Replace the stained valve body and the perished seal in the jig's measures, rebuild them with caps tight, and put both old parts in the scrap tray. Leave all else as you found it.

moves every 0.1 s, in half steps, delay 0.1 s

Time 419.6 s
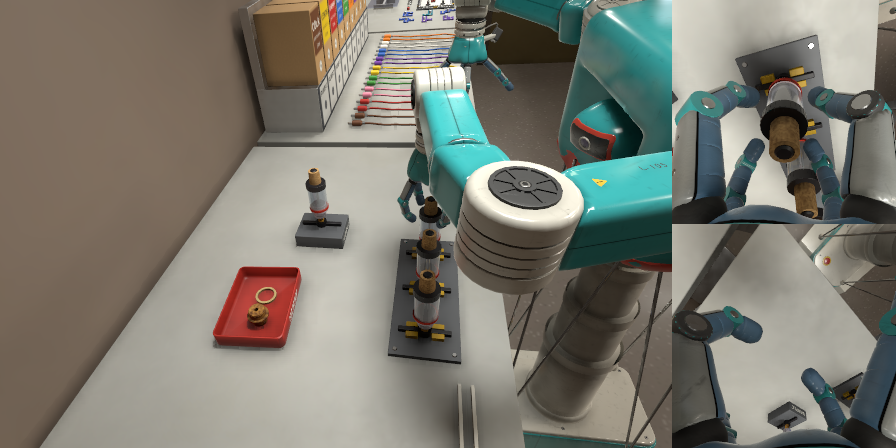C538 R564591475500600500480500402048t500469611i597500608m500531611r405500610e593552540 L532610394500600500595500531056t500535623i535500623m500465623r465500623e534559322

hold
Lt500492500i493500500m500508500r508500500
Lt500488500i489500500m500512500r512500500
Lt500488500i489500500m500512500r512500500
Lt500495500i489500500m500507500r507500500
Lt500499500i496500501m500501500r501500500
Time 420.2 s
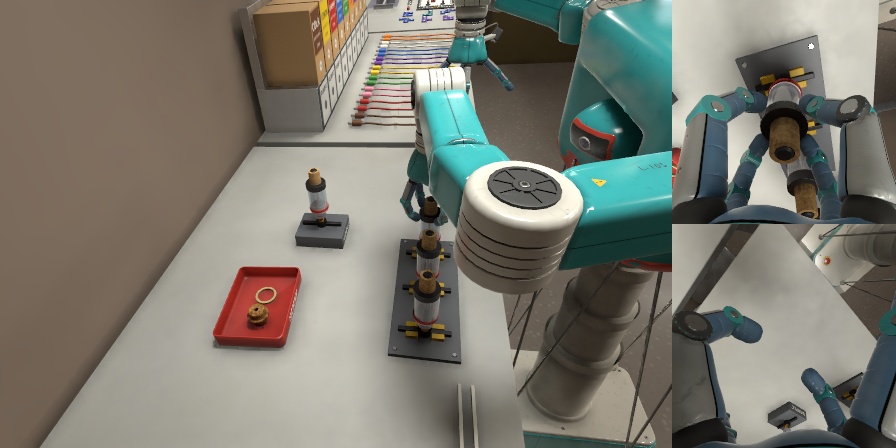C538 R564591475500600500480500402048t500469611i597500608m500531611r405500610e593552540 L532610394500600500595500531036t500524624i525500623m500475624r475500623e534559322

Lt500492497i492500497m500510496r510500496
Lt500479490i475500486m500528485r528500485
Lt500473484i466500477m500537476r537500476
Li467500478
Lt500472482i464500474m500538473r538500473
